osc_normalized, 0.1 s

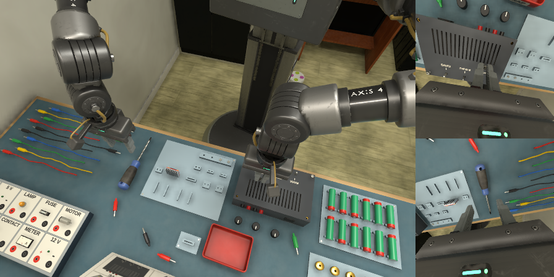R 614 -182 148, 0 0 -100, 20 -98 0, 52. L 489 191 105, 0 0 -100, 20 -98 0, 8. Base. Camera 777 200 719, -45 -28 -85, -50 86 -2

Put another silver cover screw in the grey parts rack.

[0.000, 0.000, 0.000, 0.000, 0.000, 0.000, 0.06, -0.009, -0.071, -0.004, 0.000, 0.000, 0.000, 0.90, 0.000, 0.000, 0.000]
